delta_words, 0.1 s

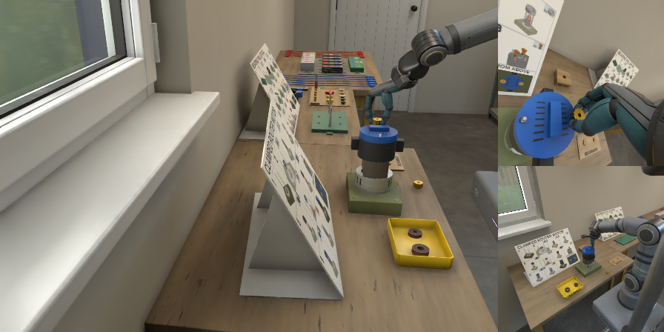R 319 372 1118, 1 100 -2, -65 2 76, 17, tips 11 26 104, 18 55 105, 3 55 105. Base. Camera 575, 0 40 91, 100 1 0

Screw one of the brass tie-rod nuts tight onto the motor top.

R left 1 up 1 away 2 tipaway 1 cw 36 close 15t504519493i499488496m500493498 B500500500
